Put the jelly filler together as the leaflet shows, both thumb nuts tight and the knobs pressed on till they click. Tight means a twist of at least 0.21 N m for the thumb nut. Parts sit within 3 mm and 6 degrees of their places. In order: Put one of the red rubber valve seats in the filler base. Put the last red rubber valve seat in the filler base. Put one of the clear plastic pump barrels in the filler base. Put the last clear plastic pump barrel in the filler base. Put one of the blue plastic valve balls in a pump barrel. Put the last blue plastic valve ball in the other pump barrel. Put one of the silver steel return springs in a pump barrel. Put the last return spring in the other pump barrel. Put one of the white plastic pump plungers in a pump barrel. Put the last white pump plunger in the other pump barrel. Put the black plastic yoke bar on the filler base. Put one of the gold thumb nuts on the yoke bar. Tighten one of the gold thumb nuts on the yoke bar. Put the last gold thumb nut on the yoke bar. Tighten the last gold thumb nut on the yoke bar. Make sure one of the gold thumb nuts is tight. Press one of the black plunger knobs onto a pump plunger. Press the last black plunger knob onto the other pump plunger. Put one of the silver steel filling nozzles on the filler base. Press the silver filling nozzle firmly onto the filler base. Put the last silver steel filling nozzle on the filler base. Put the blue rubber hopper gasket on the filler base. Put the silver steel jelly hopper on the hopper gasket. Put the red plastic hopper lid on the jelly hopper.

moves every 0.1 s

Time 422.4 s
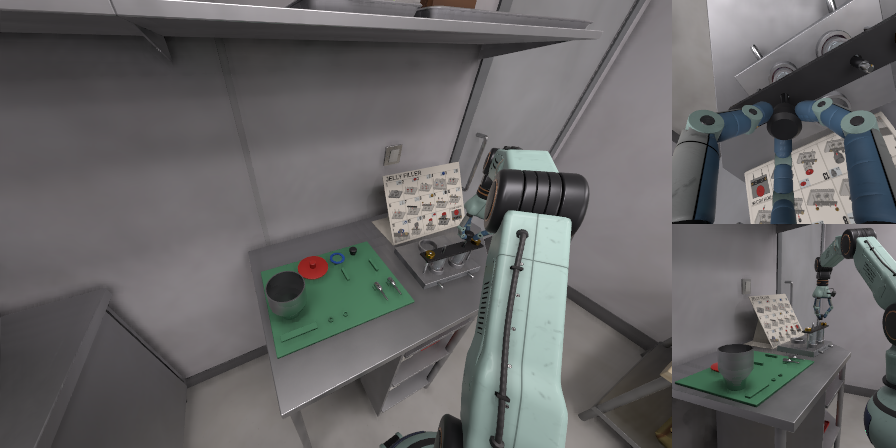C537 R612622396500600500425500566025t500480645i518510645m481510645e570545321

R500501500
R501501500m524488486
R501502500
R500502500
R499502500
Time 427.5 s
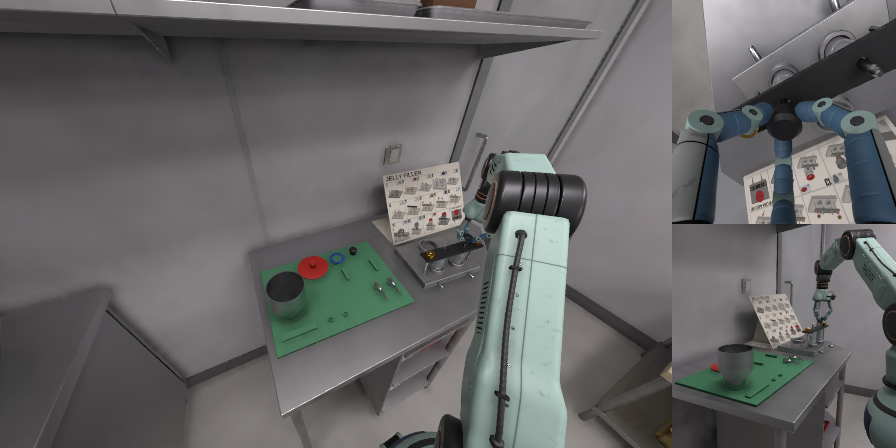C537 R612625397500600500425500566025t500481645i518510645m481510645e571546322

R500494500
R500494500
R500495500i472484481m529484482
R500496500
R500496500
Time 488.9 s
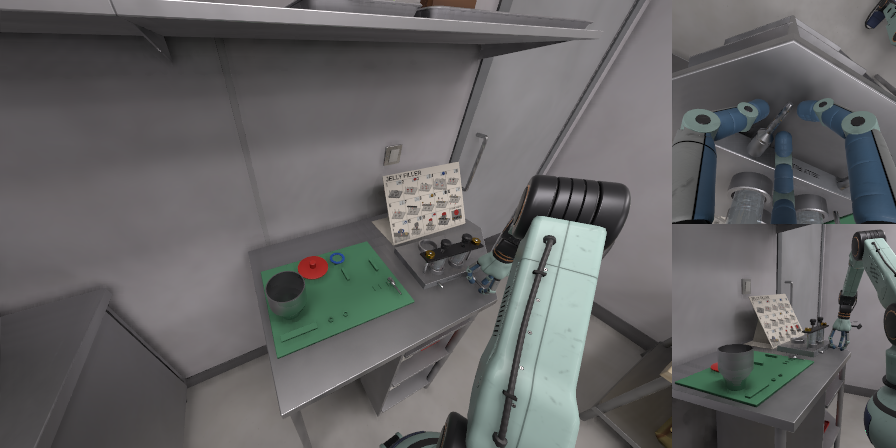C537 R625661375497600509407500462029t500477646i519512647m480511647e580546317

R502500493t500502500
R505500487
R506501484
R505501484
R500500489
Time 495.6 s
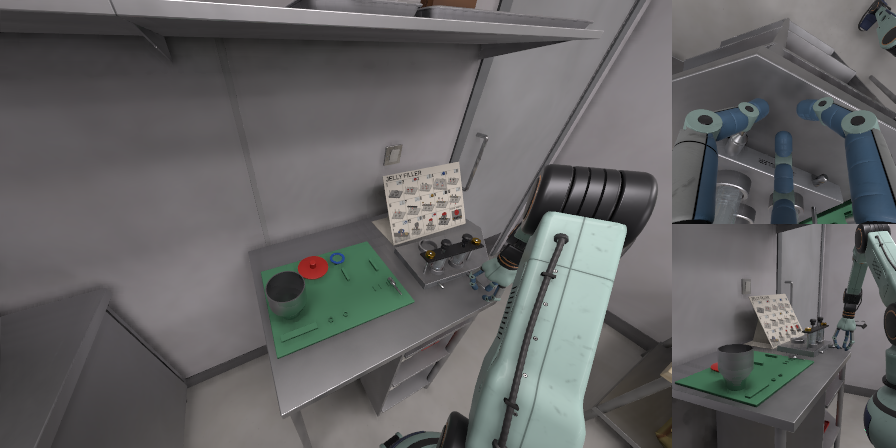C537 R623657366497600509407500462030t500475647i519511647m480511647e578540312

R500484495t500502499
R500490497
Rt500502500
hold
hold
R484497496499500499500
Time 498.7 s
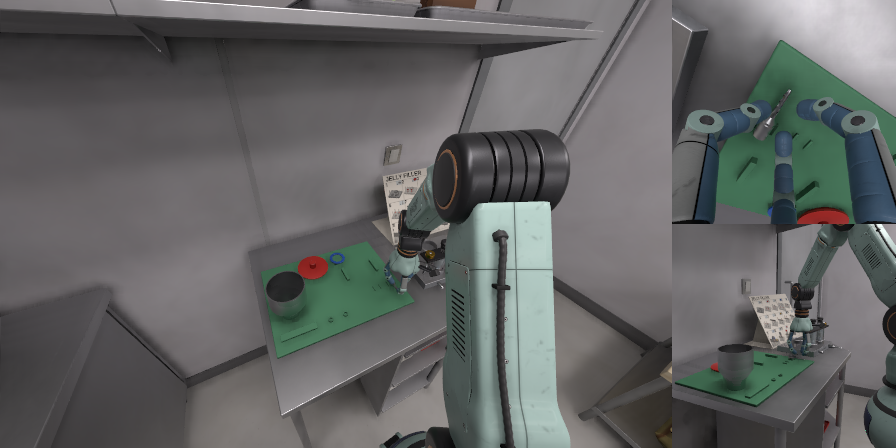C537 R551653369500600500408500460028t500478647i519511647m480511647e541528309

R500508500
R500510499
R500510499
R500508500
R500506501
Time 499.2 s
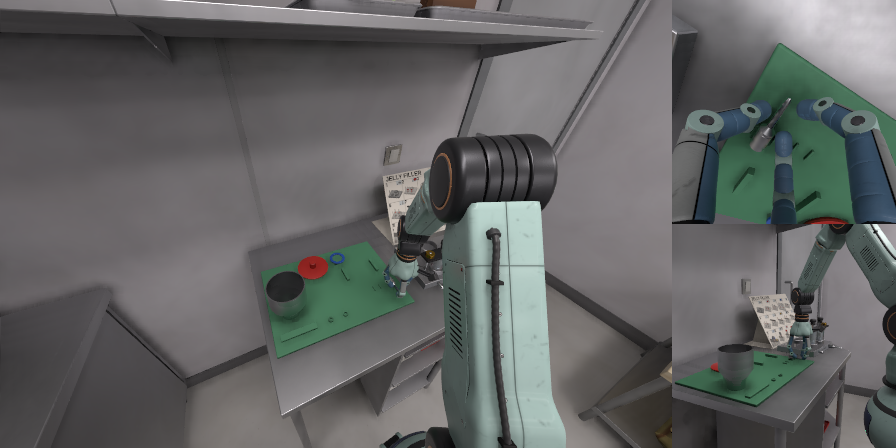C537 R551658369500600500408500460028t500478647i519511647m480511647e541530311

R500504500
R500504500
R500505500
R500505500
R500503500
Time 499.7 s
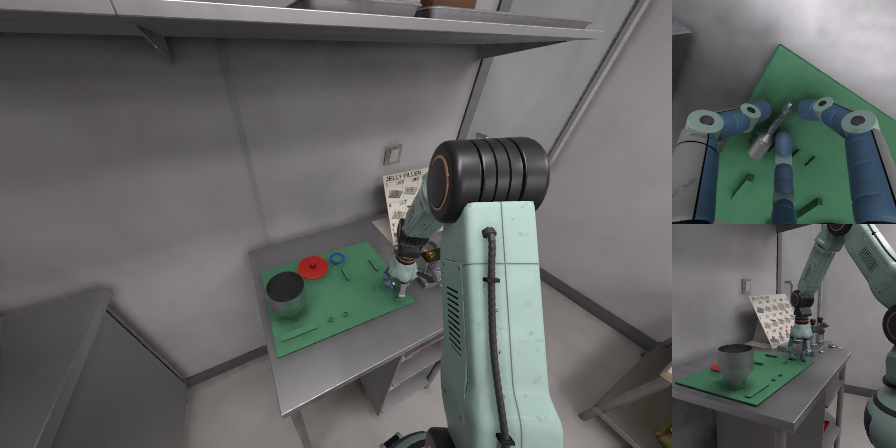C537 R551660369500600500408500460028t500478647i519511647m480511647e542532313

hold
hold
Rt500504501i497499501m503499501
hold
Rt500504501
Rt500504501i497499501m503499501
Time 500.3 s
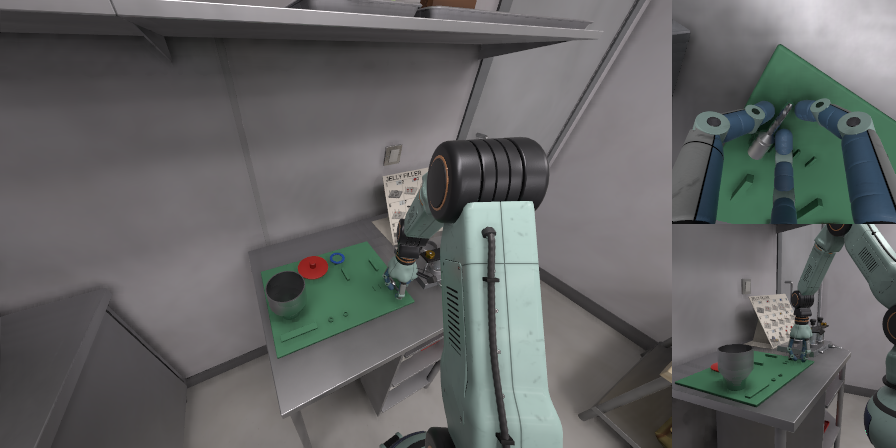C537 R551660369500600500408500460023t500482648i517510648m483510648e542532313

Rt500504500i497499500m503499500
Rt500504500i497498500m503499500
Rt500505500i497498500m503498500
Rt500505499i497498500m503498500
hold
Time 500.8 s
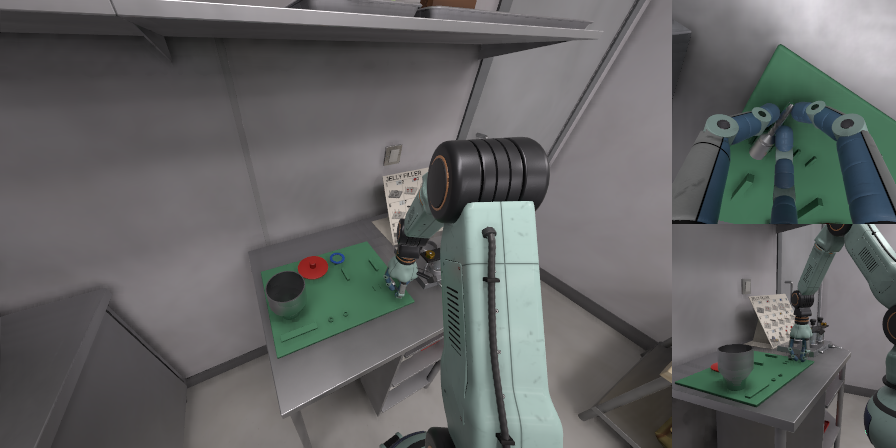C537 R551660369500600500408500460014t500487648i514508648m486508648e542531313

Rt500506497
Rt500507496
Rt500508495i499499500
Rt500509495m500499500
Rt500509495
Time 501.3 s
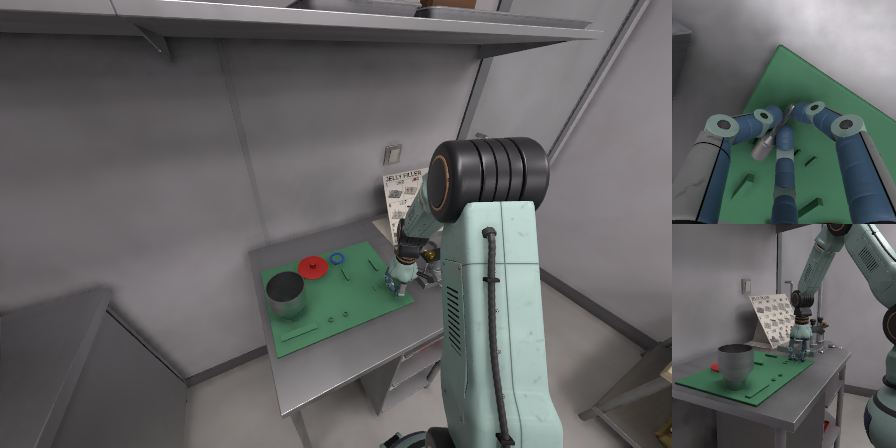C537 R551660369500600500408500460012t500490646i513509648m487509648e541531313

Rt500509496m500498500
hold
R499500500
R499499500
R500498500
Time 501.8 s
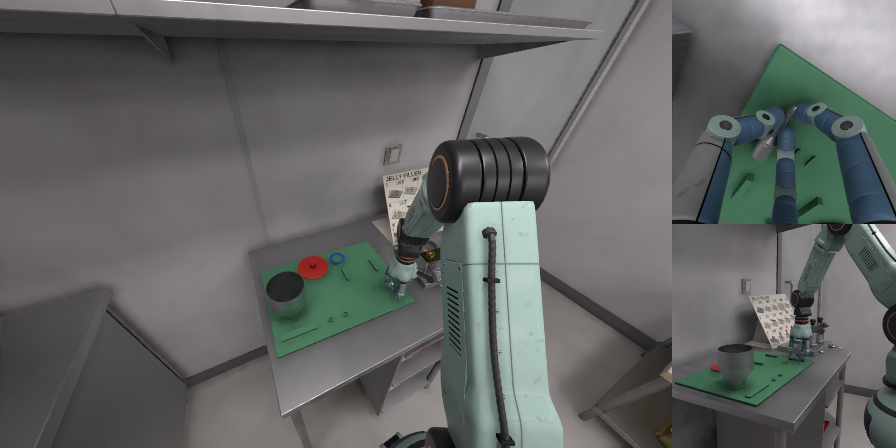C537 R551660369500600500408500460013t500492646i513511649m486510649e541531313

R500495500t500498501
R500493500t500496502i499497499
R501491499t500495503
R502489498
R504488495t500501500m501499500
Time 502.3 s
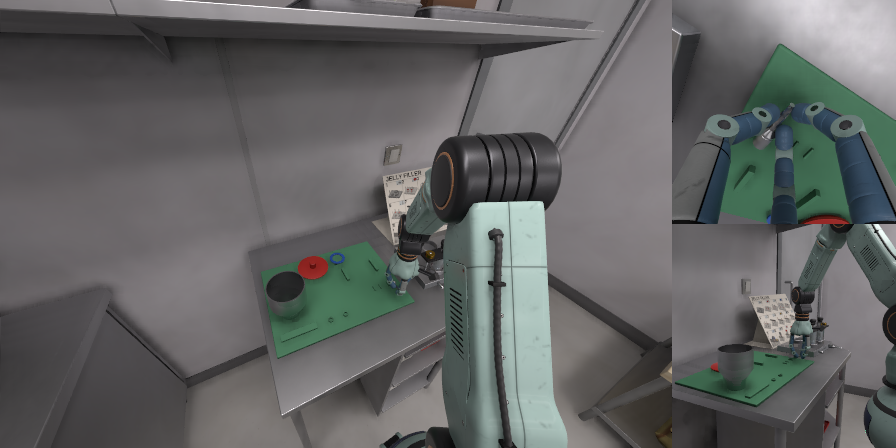C537 R551655369500600500408500460014t500487649i513509648m486508649e541529310

R506488493t500503498
R504492495
hold
hold
hold
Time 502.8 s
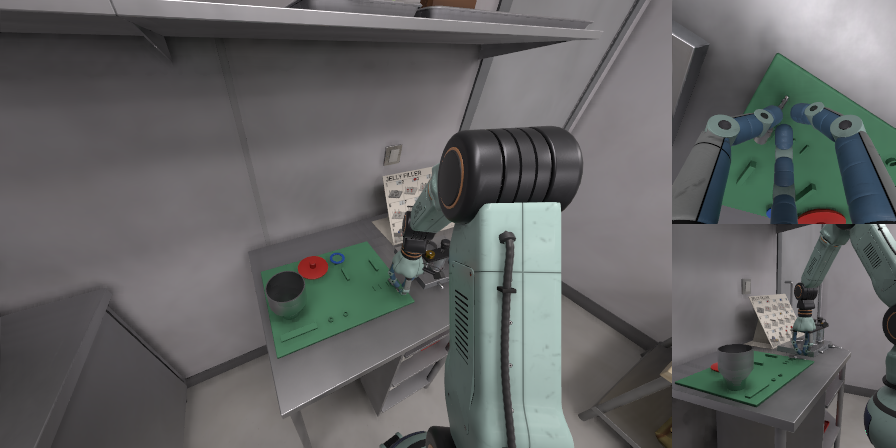C537 R553652367500600500408500460011t500490647i513509648m487508649e542527307

R498502502t500488500i506502498m494503498
R497505504
R496506506
R496506505
R497503503
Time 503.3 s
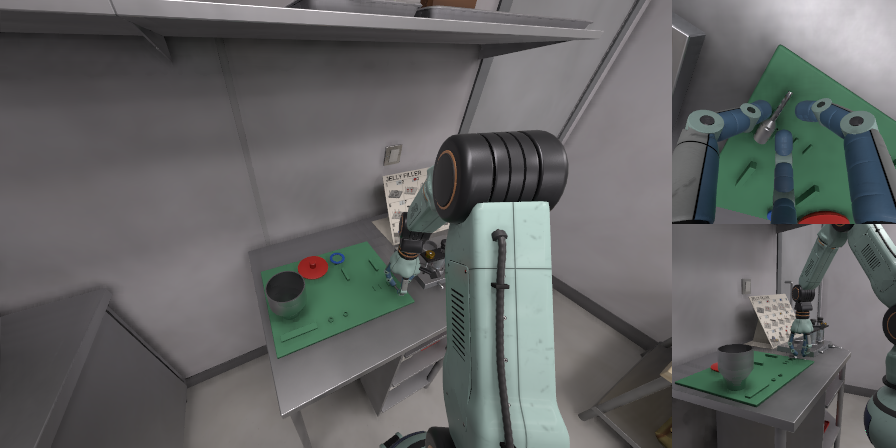C537 R551655369500600500408500460027t500478647i518510646m482510647e541529309

hold
R500500500
hold
hold
R501503499500499500500
R501505498
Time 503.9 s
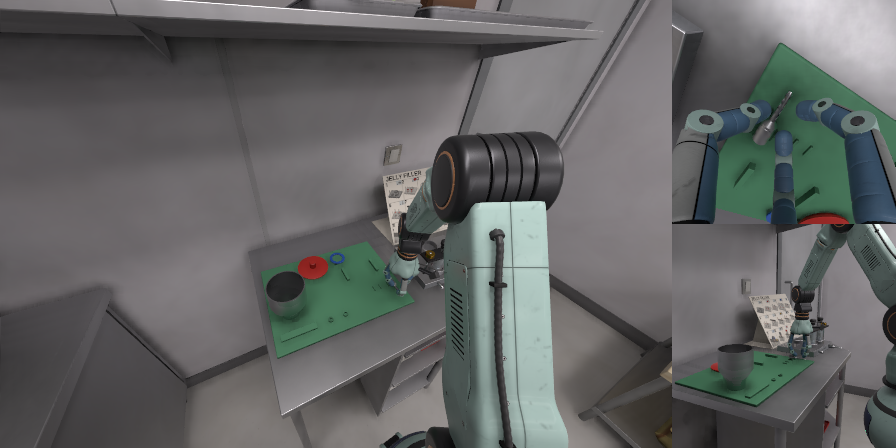C537 R551656369500600500409500459027t500478647i518511646m481511647e541529310

R501506499500499500500
R501506499500498500500
R501505499
R500504499
R500504500
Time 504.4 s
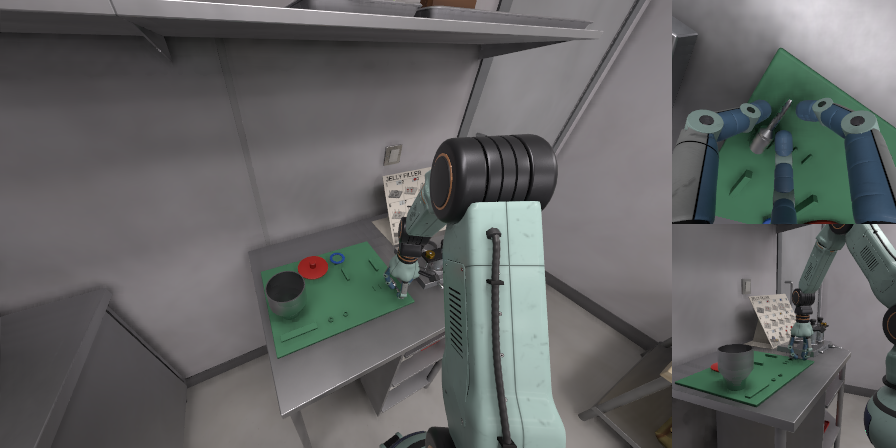C537 R551658368500600500409500458027t500478647i518511646m481511647e542530311

R500504500
R500504500
R500504500
hold
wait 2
Rt500504501i496498500m504498500
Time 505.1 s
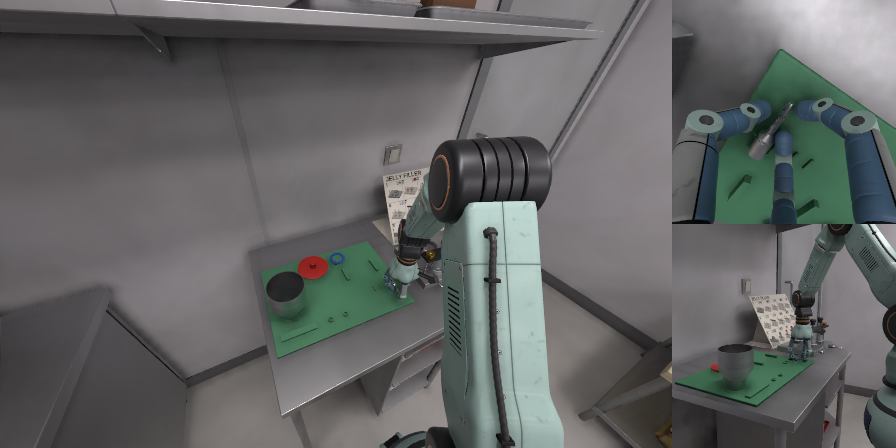C537 R551660369500600500409500458027t500478647i518511646m481511647e542531313

hold
Rt500504501
Rt500506500i496498500m504498500
Rt500506499i496498500m504498500
Rt500507499m504498500
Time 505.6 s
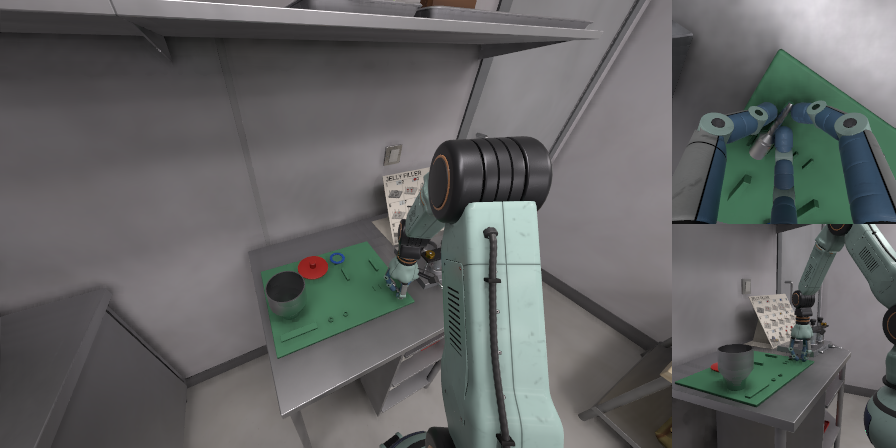C537 R551660369500600500409500458015t500485648i513508646m486508647e542531313

Rt500505499i497498500m504498500
Rt500507498i497497500m504497499
Rt500508498m504496499
Rt500509497i497496500m505495498
Rt500510496i497495499m505493497
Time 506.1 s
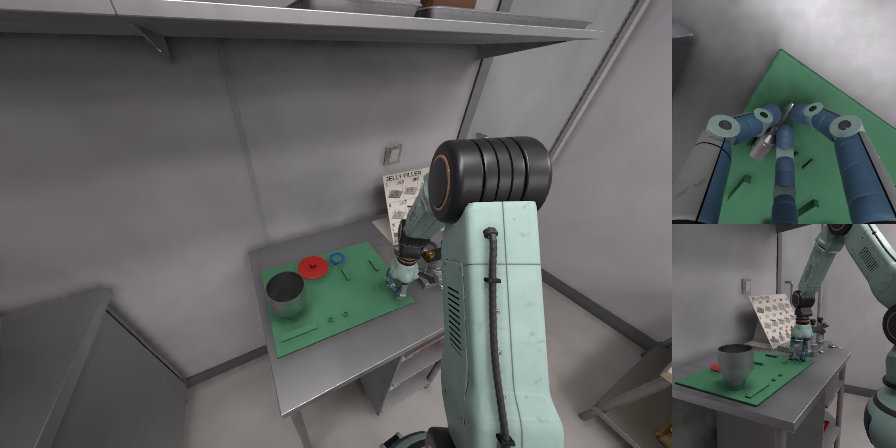C537 R551660369500600500409500458010t500489648i512508648m489508648e542531313

Rt500510495i496493498m505492496
Rt500511494i495492496m504491496
hold
hold
hold
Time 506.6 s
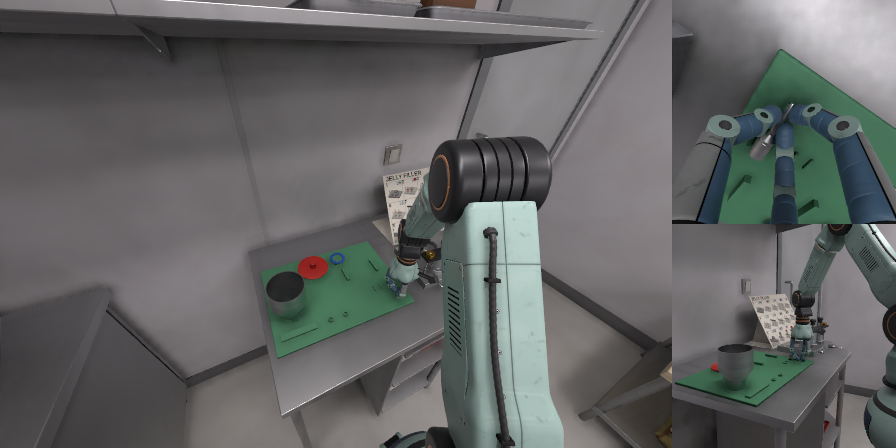C537 R551660369500600500409500458008t500489648i510507648m490507647e542531313

R500499500
R500497500
R500496500
R500495500
R500494500
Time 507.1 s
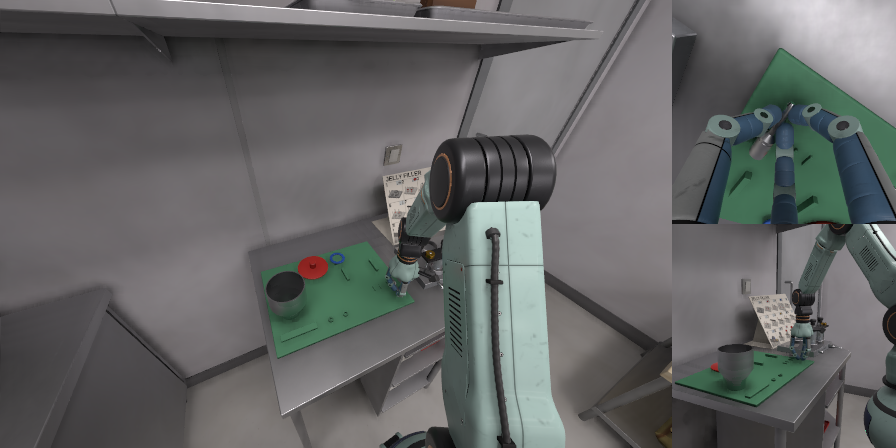C537 R551658368500600500409500458008t500489648i510507647m490507647e542531312

R500492500
R500491500
R500494500
R500498500
hold
hold
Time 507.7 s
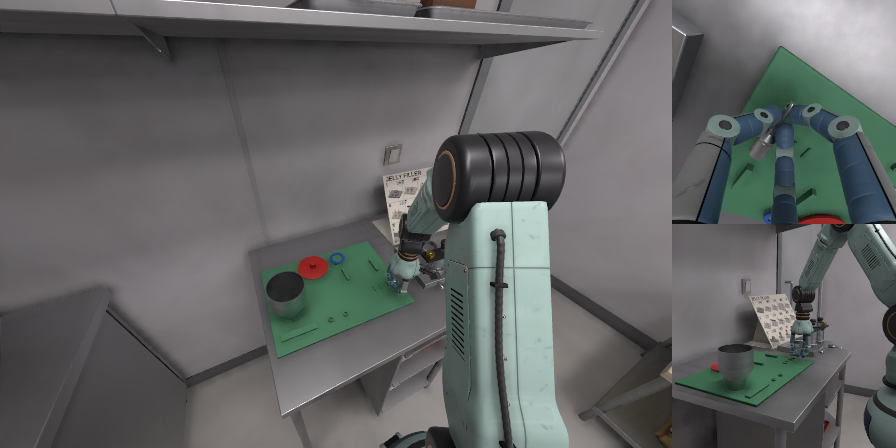C537 R551655368500600500409500458008t500489648i510507647m490507647e541529310

R509494496
R518488492
R522487490
R522489490
R523492491500501500500
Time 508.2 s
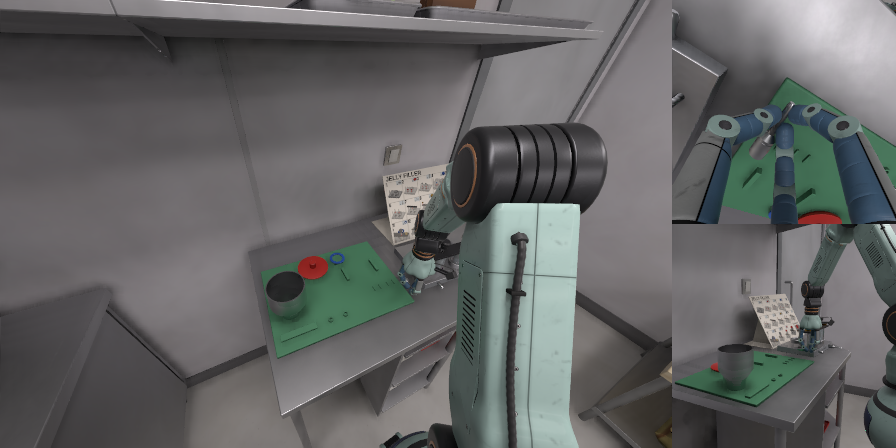C537 R561650364500600500409500458008t500489648i510507647m490507647e544526305

R525495491500503500500
R525498490500503500500
R525500489500503500500
R525501490500503499500
R525500490500503499500
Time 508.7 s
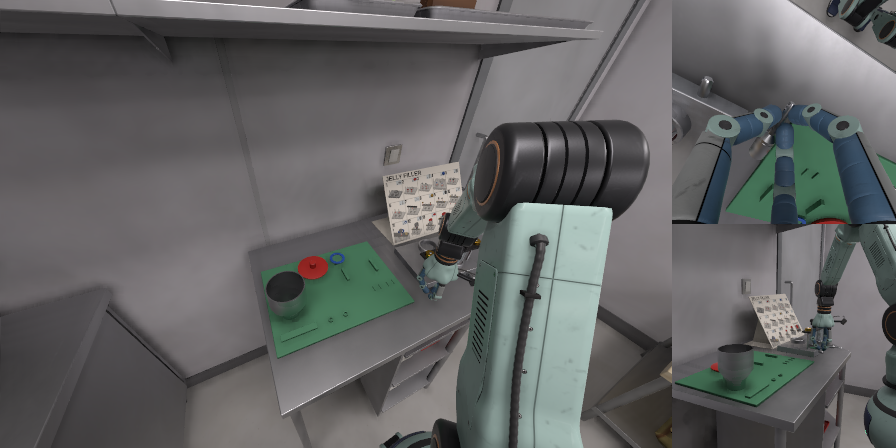C537 R575649359500600501407500463008t500489648i510507647m490507647e550525303

R526501490500503500500
R526503492500502500500
R525506494
R524508497
R524511498
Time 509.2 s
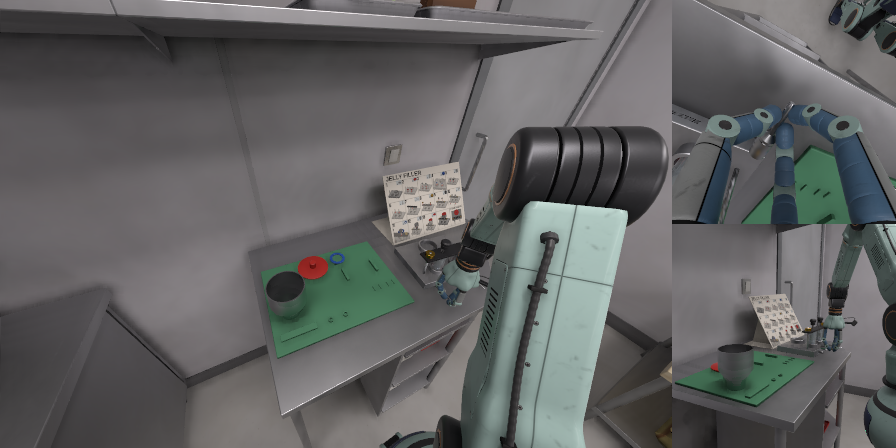C537 R589652355500600501406500465008t500489648i510507647m490507647e556526303

R523512499
R516512501
R509511503
R506510503
R505510502
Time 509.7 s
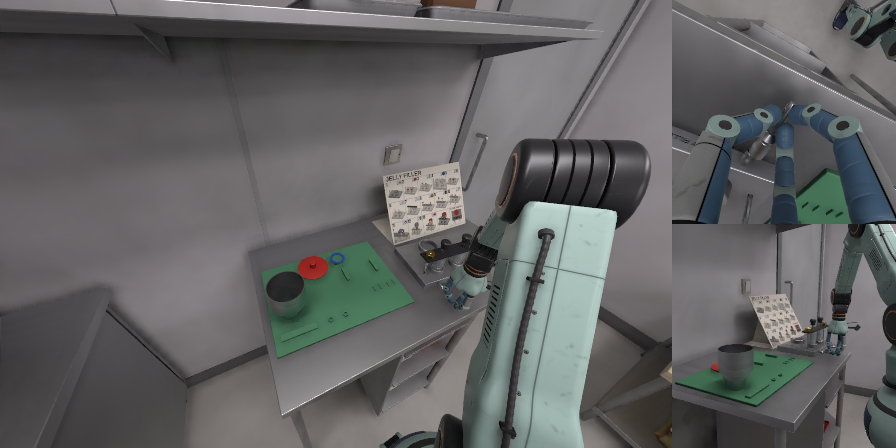C537 R595658356500600500406500465008t500489648i510507647m490507647e562530308

R503506502
R501502501
hold
hold
R499501501500502500500
R499502503499503499500
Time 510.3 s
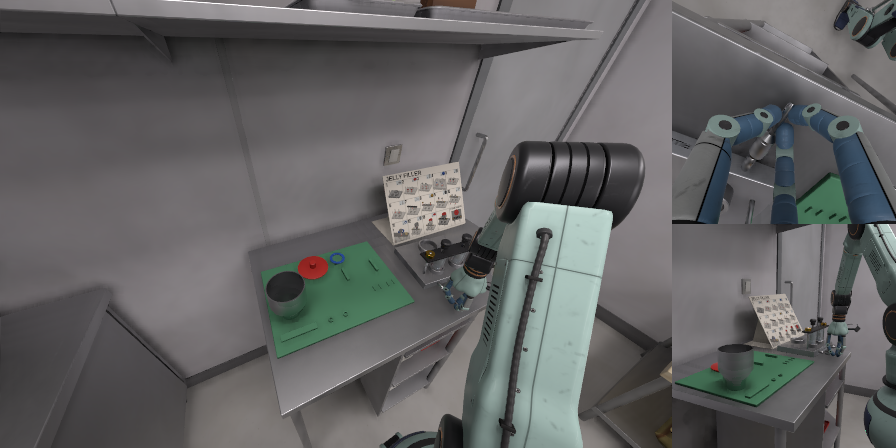C537 R596660356500600501406500466008t500489648i510507647m490507647e563531309

R499501502499502499500
R499500501500501500500
hold
hold
R500499501
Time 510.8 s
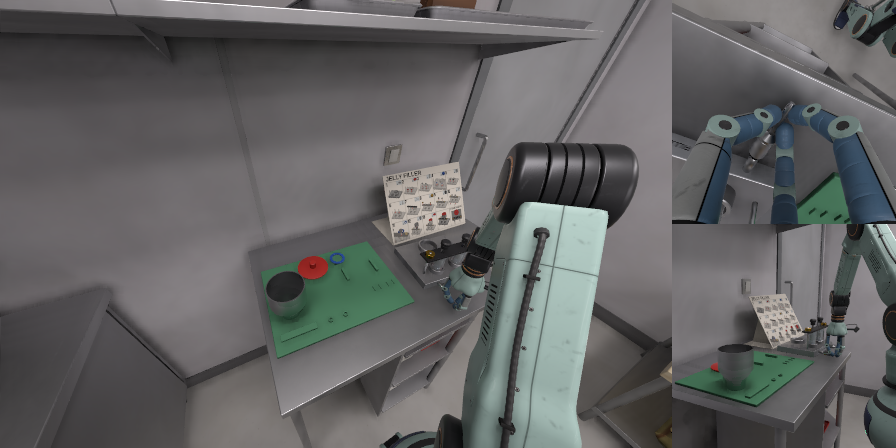C537 R595660357500600500405500468008t500489648i510507647m490507647e562532310

R500499503
R500499502
hold
hold
R500500501
R499500502
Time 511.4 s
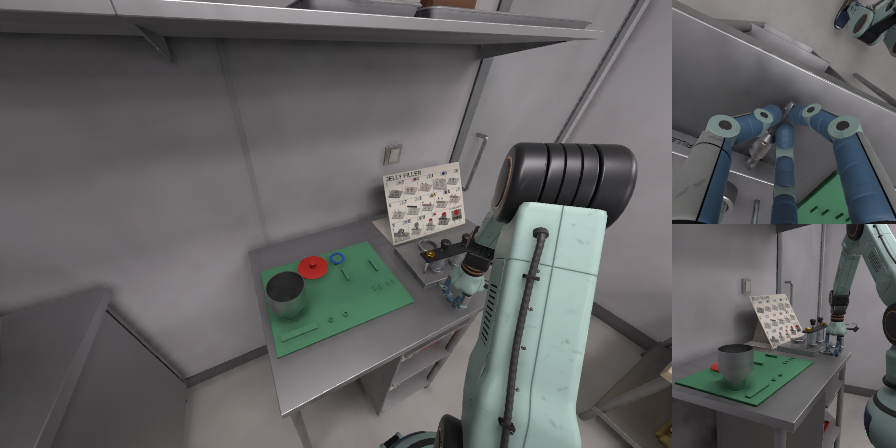C537 R595660358500600500405500468008t500489648i510507647m490507647e562532310

R499500502
R499500502
R499500502
R499500502
hold
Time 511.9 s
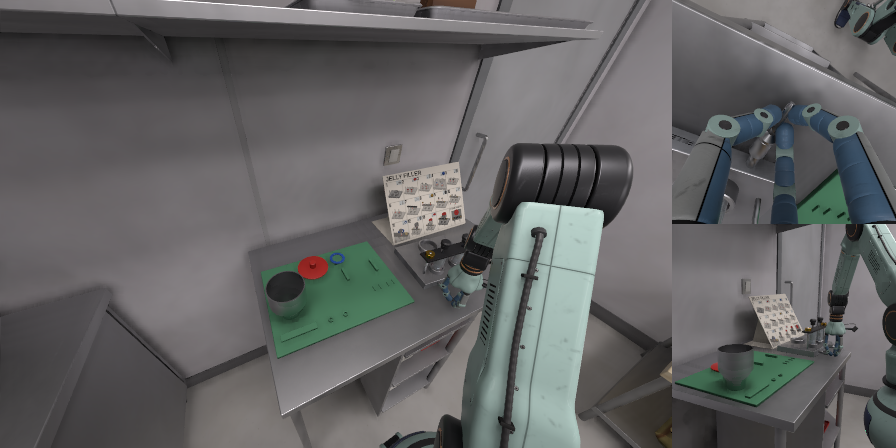C537 R595660359500600500405500468008t500489648i510507647m490507647e562532311

R499500502
hold
R499500502
R499499502
R499500502
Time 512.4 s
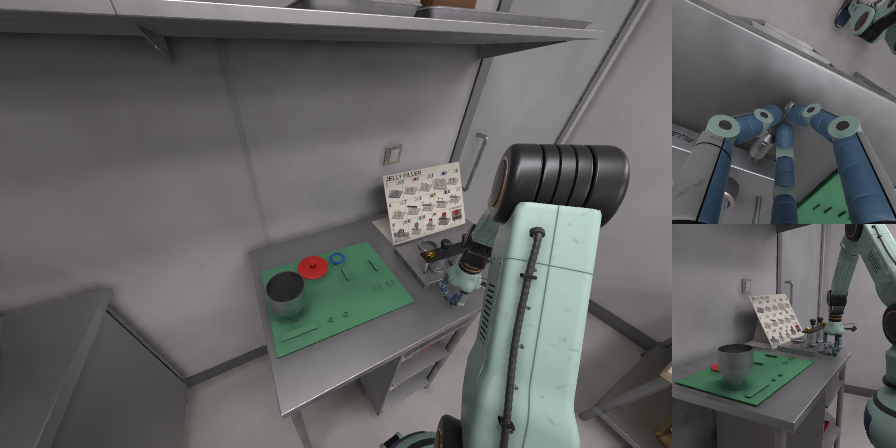C537 R594660360500600500405500468008t500489648i510507647m490507647e562533311

hold
hold
hold
R500499501
R500499502
R499500503
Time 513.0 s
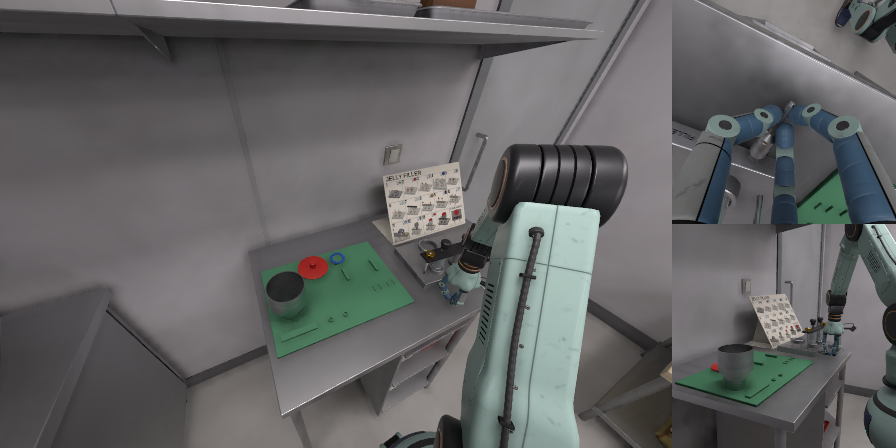C537 R594660361500600500405500468008t500489648i510507647m490507647e562533311

R499500503
R499500503
R499500502
R499500502
R499500503
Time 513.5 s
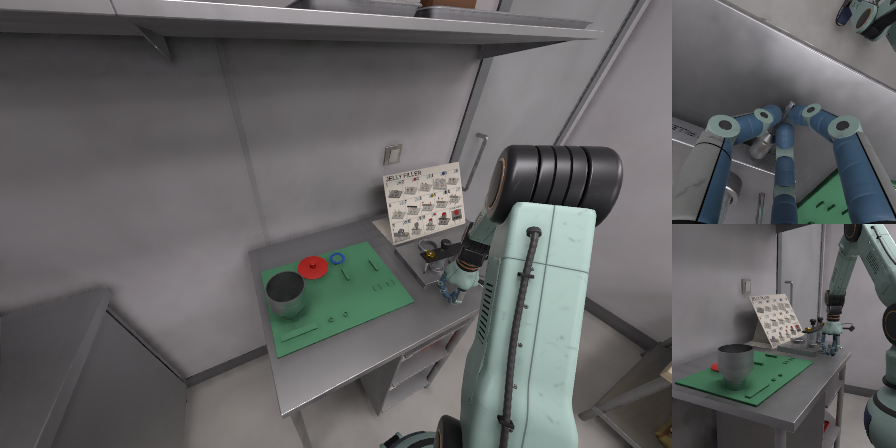C537 R594660362500600500405500468008t500489648i510507647m490507647e562533312

R499500503
R500500502
R500500501
hold
hold
R500500501
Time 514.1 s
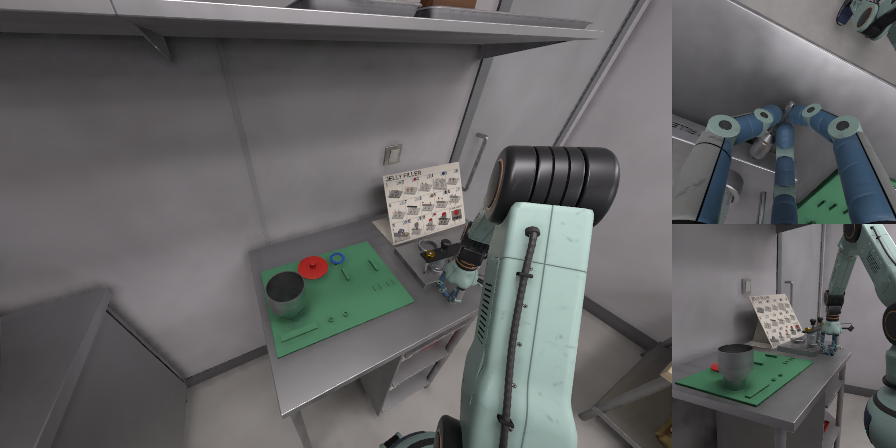C537 R593660363500600500405500468008t500489648i510507647m490507647e562534312

R499500502
R499500502
hold
R500500501
hold
R500500500
hold
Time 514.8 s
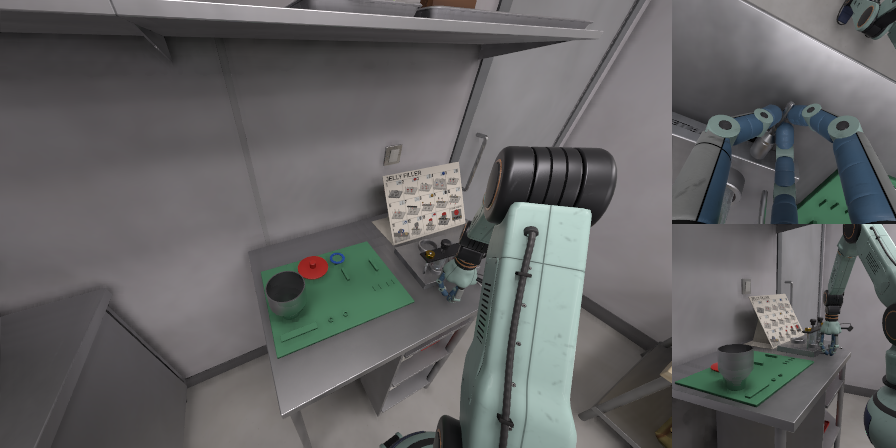C537 R593660364500600500405500468007t500489647i510507647m490507647e561534313

hold
R500500501
hold
R499500502
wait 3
R499500502
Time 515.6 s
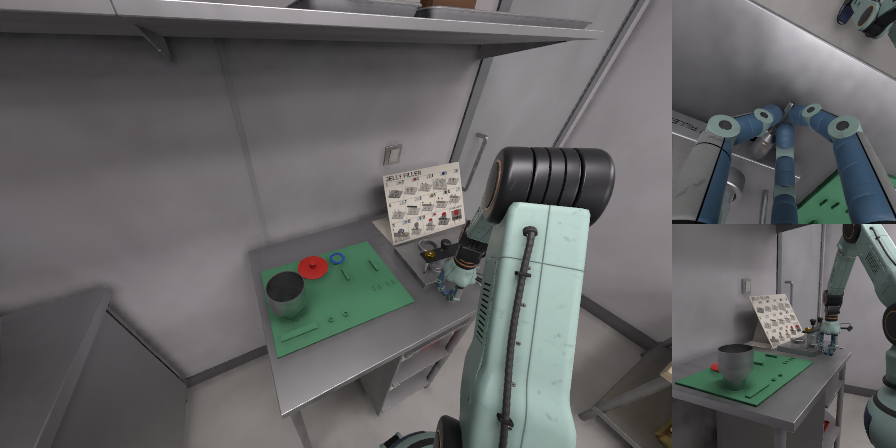C537 R593660364500600500405500468007t500489648i510507647m490507647e561534313

hold
R499500502
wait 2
R500500501
R500500500
R500500499
R501500499
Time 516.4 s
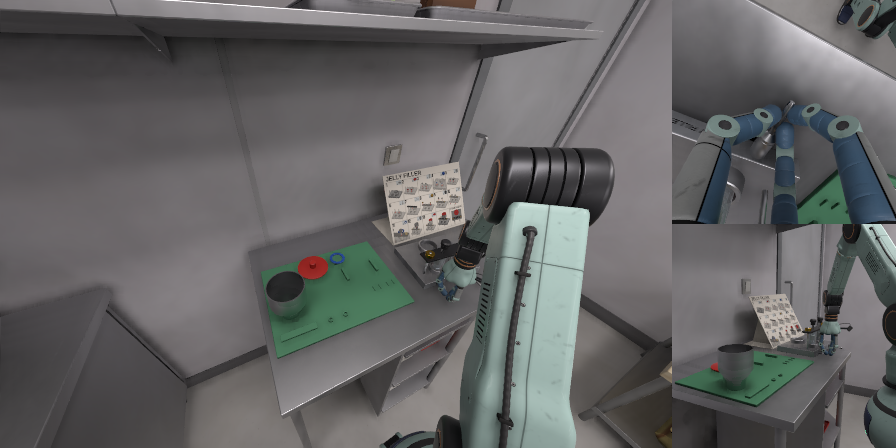C537 R593660364500600500405500468007t500489648i510507647m491507647e561534313

R501500498
hold
R500500498
R500500499
hold
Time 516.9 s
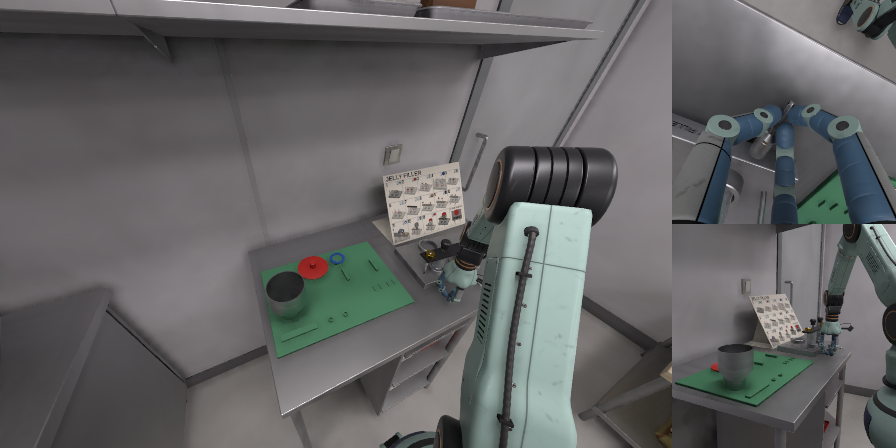C537 R593660363500600500405500468007t500489648i510507647m491507647e561534313

hold
hold
R501500499
R501500498
hold
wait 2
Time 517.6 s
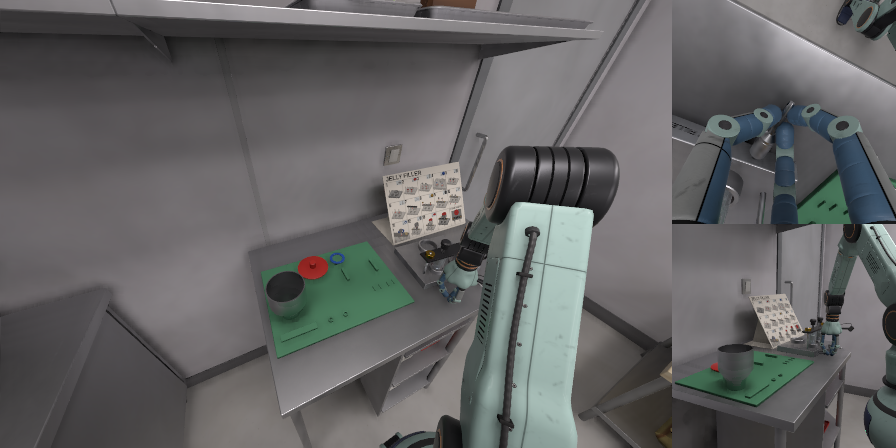C537 R593660363500600500405500468007t500489648i510507647m491507647e562534313

R501500498
R502499495
R502499494
R502500494
R503500494
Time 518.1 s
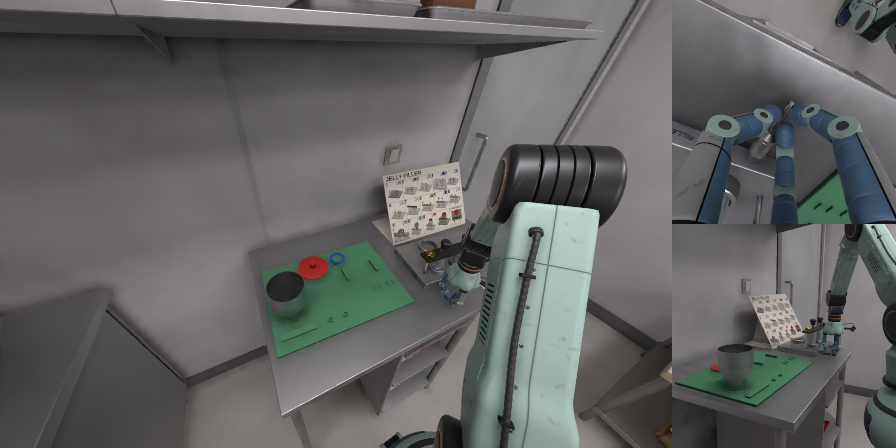C537 R594660360500600500405500468007t500489648i509507647m491507647e562533311

R503500494
R502500494
R501500495
R501500496
hold
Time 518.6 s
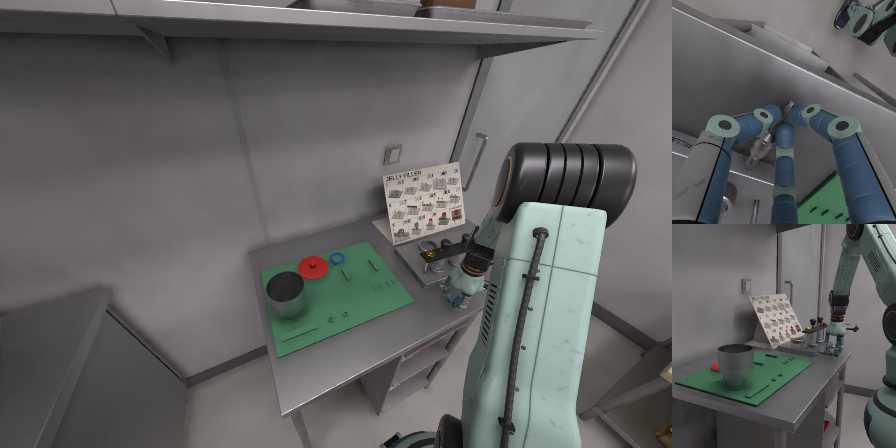C537 R595660358500600500405500468007t500489648i509507647m491507647e562532310

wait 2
R500500501
R499500502
R499500502
R499499502
hold
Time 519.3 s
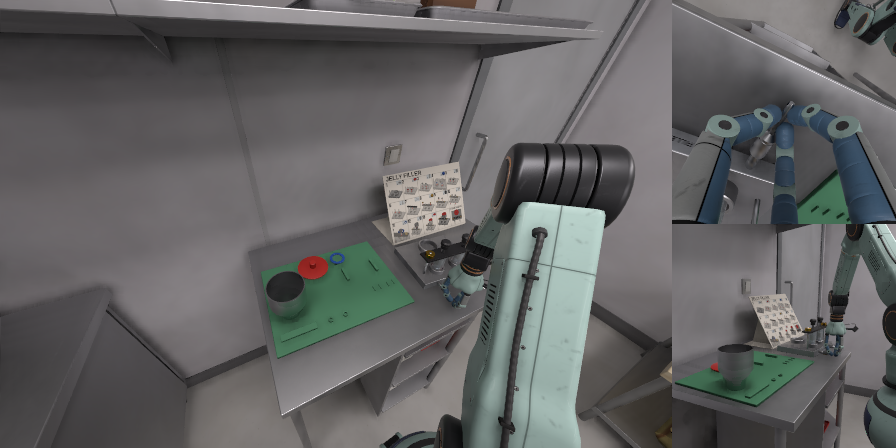C537 R595660358500600500405500468007t500489648i509507647m491507647e562532310

R500500502
R500500502
R499500502
R499500503
R499500503
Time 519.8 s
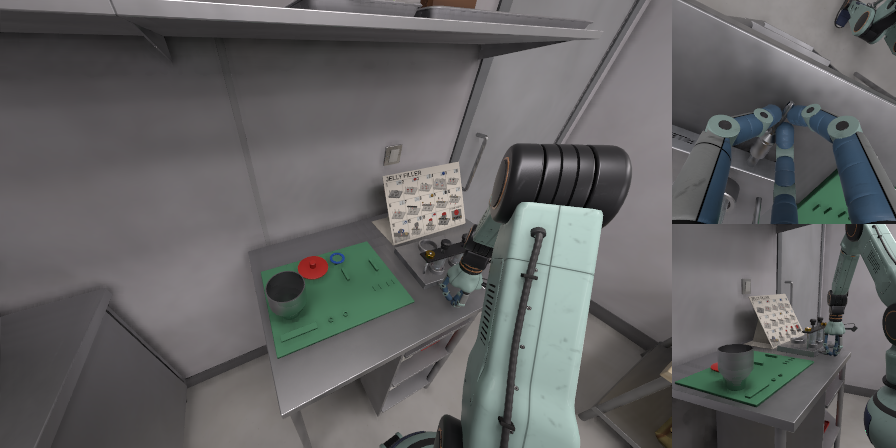C537 R595660360500600500405500468007t500489648i509507647m491507647e562533311

R499500504
R499500504
R499500504
R499500503
R499500503
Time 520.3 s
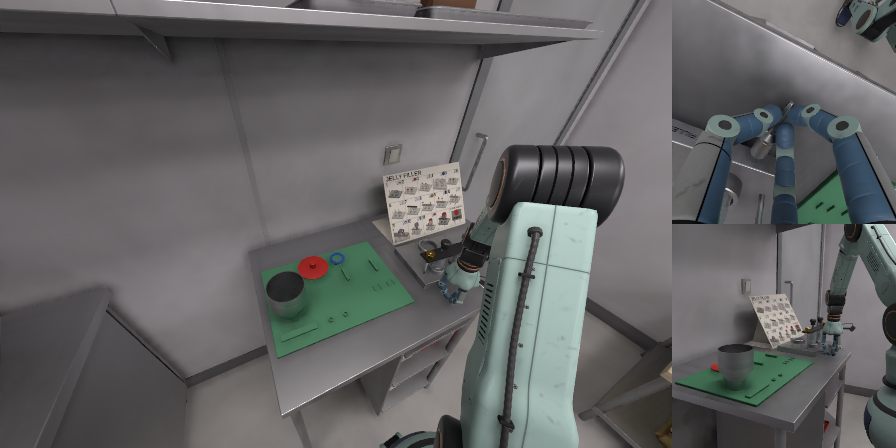C537 R594660362500600500405500468007t500489648i509507647m491507647e562533312

R499500504
R499500504
R499500504
R498500503
R498500503
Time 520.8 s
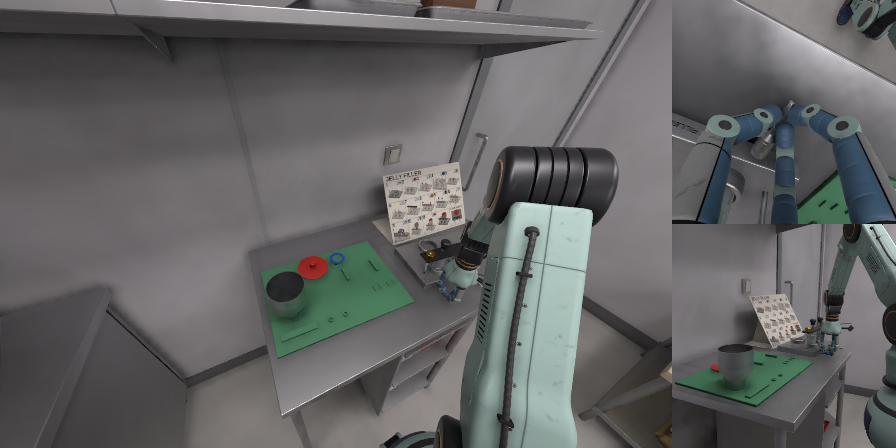C537 R593660363500600500405500468007t500489648i509506647m491507647e562534313

hold
hold
hold
R500500501
R500500502
R499500502
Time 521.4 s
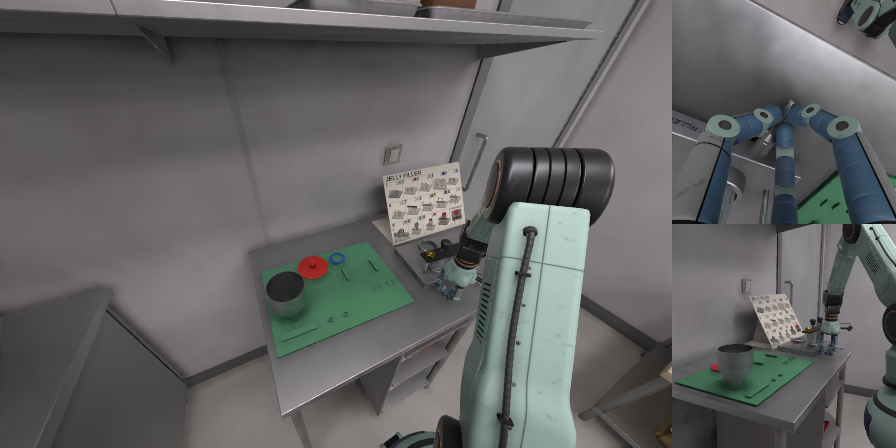C537 R593660364500600500405500468007t500489648i509506647m491507647e561534313

R499499503
R499499503
R499500504
hold
hold
hold
